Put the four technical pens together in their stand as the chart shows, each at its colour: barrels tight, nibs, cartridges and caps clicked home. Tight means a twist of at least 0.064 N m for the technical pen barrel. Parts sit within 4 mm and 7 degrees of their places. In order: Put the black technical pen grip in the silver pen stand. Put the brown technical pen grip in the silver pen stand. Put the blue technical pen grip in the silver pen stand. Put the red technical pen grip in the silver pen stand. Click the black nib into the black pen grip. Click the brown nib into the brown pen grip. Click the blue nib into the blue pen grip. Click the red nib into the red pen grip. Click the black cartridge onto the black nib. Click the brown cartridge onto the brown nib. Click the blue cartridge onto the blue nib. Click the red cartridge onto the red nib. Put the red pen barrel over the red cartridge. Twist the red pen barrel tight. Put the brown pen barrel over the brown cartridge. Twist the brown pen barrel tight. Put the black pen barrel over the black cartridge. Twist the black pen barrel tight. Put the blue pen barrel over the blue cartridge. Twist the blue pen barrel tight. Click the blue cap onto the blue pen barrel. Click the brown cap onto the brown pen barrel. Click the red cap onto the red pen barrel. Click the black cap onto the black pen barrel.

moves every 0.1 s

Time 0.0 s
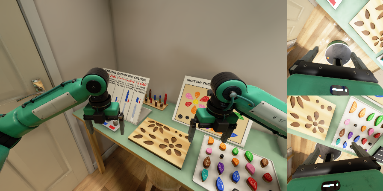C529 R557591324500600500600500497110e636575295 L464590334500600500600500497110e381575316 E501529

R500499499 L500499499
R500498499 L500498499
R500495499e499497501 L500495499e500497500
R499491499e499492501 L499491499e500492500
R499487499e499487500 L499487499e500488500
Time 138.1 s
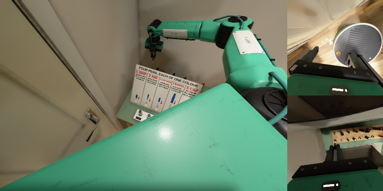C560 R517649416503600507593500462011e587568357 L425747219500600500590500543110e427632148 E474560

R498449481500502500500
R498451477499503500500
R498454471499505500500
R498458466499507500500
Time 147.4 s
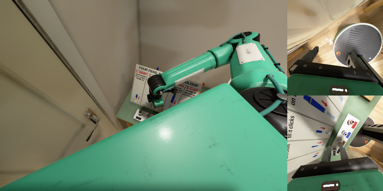C560 R517663326505600501523500403028e601577349 L425747219500600500590500543110e427632148 E474560

R527459522500490500503
R528460523500490500500
R530460523499488501496
R532463524499487501500
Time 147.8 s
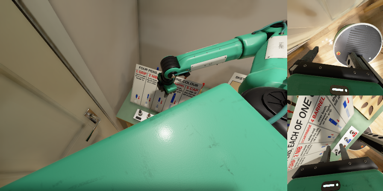C560 R531644337504600501540500408030e618564340 L425747219500600500590500543110e427632148 E474560

R534467526499486501500
R536472528500484501500
R538477529500483501500
R540484530499482500500
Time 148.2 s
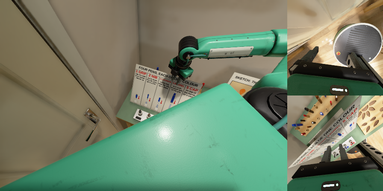C560 R545632349501600501559500419027e633557325 L425747220500600500590500543110e426632149 E474560

R541490530499482500500
R543494529500483500500
R545498528500484500500
R545502526500485500500
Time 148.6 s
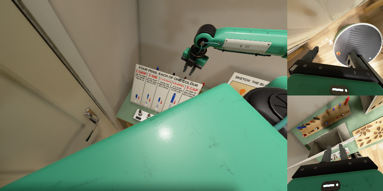C560 R564629362500600500577500437027e640555313 L425747220500600500590500543110e426632148 E474560

R545506525500487500500
R545510524500488500500
R545515523500489499500
R542521522501490499500
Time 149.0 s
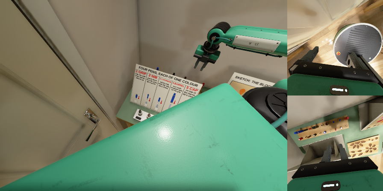C560 R583634372500600499587500451027e644555306 L425747220500600500590500543110e426632149 E474560

R539527520501491500500
R533535517500493500500
R525541513500495499500
R517547509501497499500
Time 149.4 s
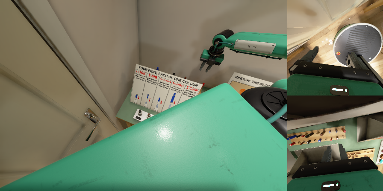C560 R597648380500600499592499461027e642555308 L425747220500600500590500543110e426632149 E474560

R510551505
R507553502e488508523
R505553501e485509525
R502543501
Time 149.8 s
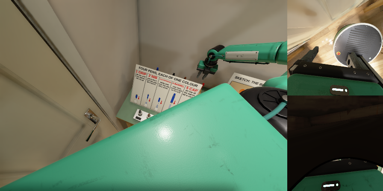C560 R601671382501600500592499462027e637560317 L425747219500600500590500543110e426632149 E474560

R500534499
R499523498
R499516498
R500508499
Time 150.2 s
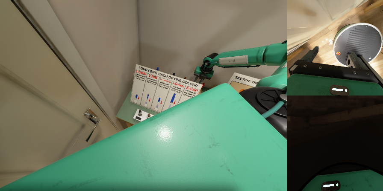C560 R601683382501600500592499462027e633563323 L425747219500600500590500543110e426632149 E474560

R499504498
R499501499
hold
hold
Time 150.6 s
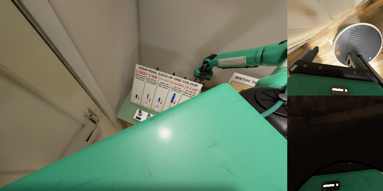C560 R601684382501600500592499462027e633564324 L425747219500600500590500543110e426632149 E474560

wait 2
R499501499
R499503499
R499506499
R499506498
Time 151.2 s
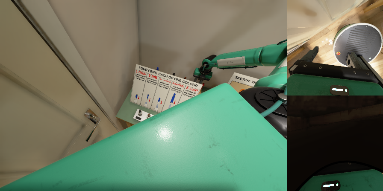C560 R601686382501600500592499462027e632565324 L425747219500600500590500543110e426632149 E474560

R499506498
R499504499
R499502499
R499501499
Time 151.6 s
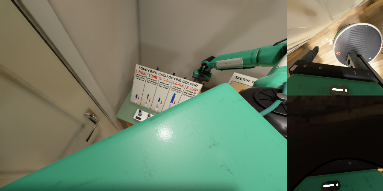C560 R601688382501600500592499462027e631566325 L425747219500600500590500543110e426632149 E474560

hold
hold
R500498499500500500473
hold
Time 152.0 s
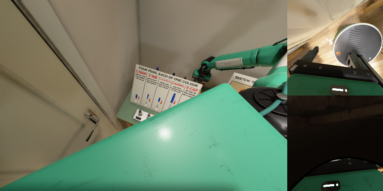C560 R601689382501600500592499462015e631566326 L425747219500600500590500543110e426632149 E474560

hold
hold
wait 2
R499495498
R499490498
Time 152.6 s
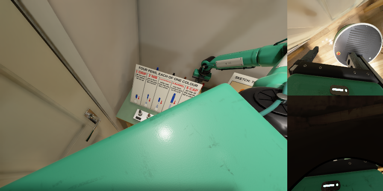C560 R601688382501600500592499462011e631565325 L425747219500600500590500543110e426632148 E474560

R499484499
R499478499
R499470499
R499462499
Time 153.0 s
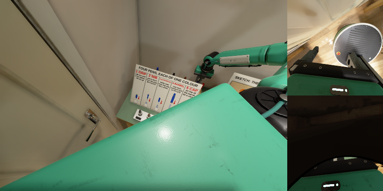C560 R601677382501600500592500462011e634562321 L425747219500600500590500543110e426632148 E474560

R497453498
R496448495
R494445494
R493445493
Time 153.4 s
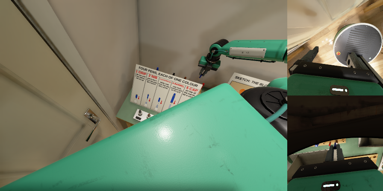C560 R599656381501600500592500462011e641557312 L425747219500600500590500543110e426632149 E474560

R492446493
R491446492499501500500
R487446488499502500500e508498483
R482448485500503500500e507500485
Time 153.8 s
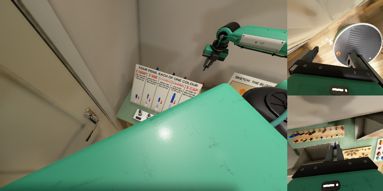C560 R595633377501600500592499460011e645554303 L425747219500600500590500543110e426631148 E474560

R476454481500506500500e504501489
R470460477499508500500e502500495
R465469473499510500500e500500500
R460477470499511500500e498500504
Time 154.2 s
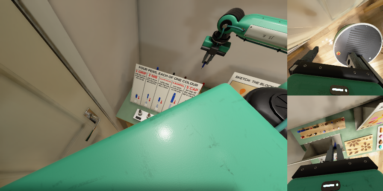C560 R584619369501600500587499451011e646554301 L425746220500600500590500543110e426631148 E474560

R457486467500512501500e497500508
R456492466500514501500e495501512
R456498465499516500500
R456503465499516500500
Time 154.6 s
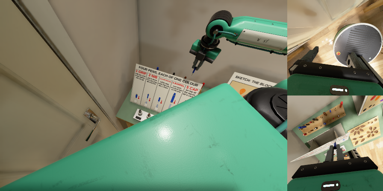C560 R564615354501600500573499432011e644554306 L425746220500600500590500543110e426632149 E474560

R457510465500517500500
R458515465500518501500e484500529
R460521465500518501500e481501532
R462524466500518501500e477503535
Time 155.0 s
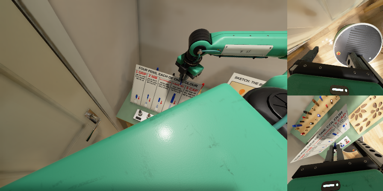C560 R547624340501600500554500416011e637556318 L425748220500600500590500543110e426632149 E474560

R465528468500518500500
R467530468500517500500
R470533468500516501500
R473535468500515501500e466520532
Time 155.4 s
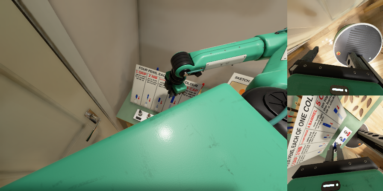C560 R534638327501600500532499405011e625561333 L425747219500600500590500543110e427632149 E474560

R477537470500513501500
R480540472500511500500
R484545475500510500500
R487546479500508500500
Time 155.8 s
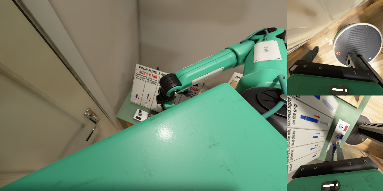C560 R526655316501600499517499401011e611572344 L425746219500600500590500543110e427632148 E474560

R492540484500506501500
R496532490e488518502
R499522495
R500515498500501500500
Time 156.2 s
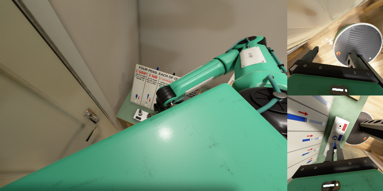C560 R524667313500600499513499401011e605581345 L425747219500600500590500543110e426632148 E474560

R500510499
R500506499
R500502499
hold
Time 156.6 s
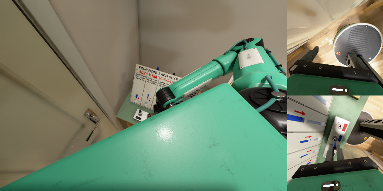C560 R524670313500600499512499401011e605583345 L425747219500600500590500543110e427632148 E474560

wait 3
R500500500501500500500
R500501501503500500500
R500503500503500499500
R500504499
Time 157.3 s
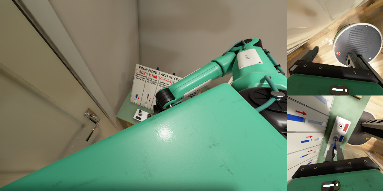C560 R524671313501600502512502401011e604584345 L425747219500600500590500543110e426632148 E474560

R500505499
R500505500
R500505500
R500505499
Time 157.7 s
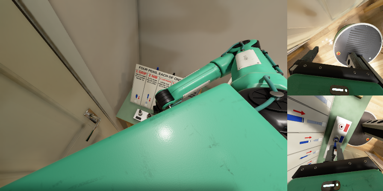C560 R524674313501600502512502401011e603585345 L425747219500600500590500543110e427632148 E474560

R500505499
R500505499
R501505499
R501505499
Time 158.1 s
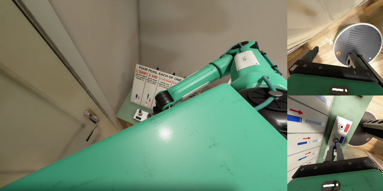C560 R524676313501600502512502401011e603586345 L425747219500600500590500543110e427632148 E474560

R501505500
R500505499
R500504499
R500503499
